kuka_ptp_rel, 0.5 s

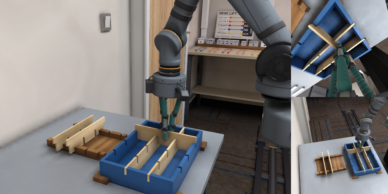R joints -62 71 29 128 -6 26 -16, 427 93 66, 1 0 -100, 0 -100 0, 11. Torso joints 713. Base. Camera 172 800 447, 40 -86 -32, -90 -43 0

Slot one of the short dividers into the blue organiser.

PTP_REL {A1 -0.45, A2 0.69, A3 3.30, A4 0.25, A5 1.23, A6 -4.14, A7 0.66}
GRIP(0.0)
